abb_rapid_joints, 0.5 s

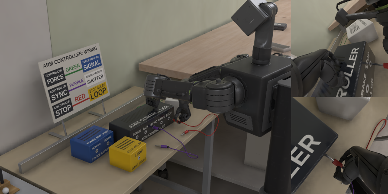R joints 75 30 -104 72 91 -61 128, 557 -116 856, -4 71 -71, 4 -70 -71, 2, tips 14 28 90, 15 48 91, 6 37 53, -8 36 47, -18 35 42. L joints 83 4 -113 56 65 -27 43, 659 -58 919, 12 -7 -99, -84 53 -14, 13, tips 14 -22 90, 14 -58 91, 5 -37 62, -8 -34 56, -18 -33 50. Torso joints 789. Base. Camera -608 1172 1736, 68 -62 -39, -68 -73 -1
T_ROB_R: MoveAbsJ [75.3,30.0,-103.8,71.9,90.9,-61.1,128.3], vmax, fine, tool0;
T_ROB_R: g_MoveTo 2.2;
T_ROB_R: Set_thumb [13.9,27.8,89.6];
T_ROB_R: Set_index [15.4,48.0,90.9];
T_ROB_R: Set_middle [5.8,37.4,52.6];
T_ROB_R: Set_ring [-8.3,35.7,47.0];
T_ROB_R: Set_little [-18.2,35.2,42.4];
T_ROB_L: MoveAbsJ [82.5,4.4,-113.5,56.1,65.0,-26.6,43.5], vmax, fine, tool0;
T_ROB_L: g_MoveTo 13.2;
T_ROB_L: Set_thumb [13.9,-21.7,90.4];
T_ROB_L: Set_index [14.2,-58.0,91.4];
T_ROB_L: Set_middle [5.5,-37.0,62.1];
T_ROB_L: Set_ring [-8.3,-33.8,56.0];
T_ROB_L: Set_little [-17.9,-33.1,49.8];
Set_torso [788.5];
Set_base [0.0,0.0,0.0];

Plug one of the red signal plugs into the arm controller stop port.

T_ROB_R: MoveAbsJ [75.0,28.3,-103.0,68.2,91.8,-61.7,126.1], vmax, fine, tool0;
T_ROB_R: g_MoveTo 0.0;
T_ROB_R: Set_thumb [16.5,40.2,83.4];
T_ROB_R: Set_index [18.4,35.3,83.4];
T_ROB_R: Set_middle [5.8,37.4,52.5];
T_ROB_R: Set_ring [-8.6,35.1,46.9];
T_ROB_R: Set_little [-17.9,35.2,42.3];
T_ROB_L: MoveAbsJ [81.4,3.9,-113.7,54.7,64.3,-25.5,43.7], vmax, fine, tool0;
T_ROB_L: g_MoveTo 21.2;
T_ROB_L: Set_thumb [17.0,-14.2,95.4];
T_ROB_L: Set_index [14.0,-57.6,91.8];
T_ROB_L: Set_middle [5.5,-37.0,62.0];
T_ROB_L: Set_ring [-8.3,-33.7,56.4];
T_ROB_L: Set_little [-17.7,-33.2,49.8];
Set_base [0.0,-0.1,0.0];
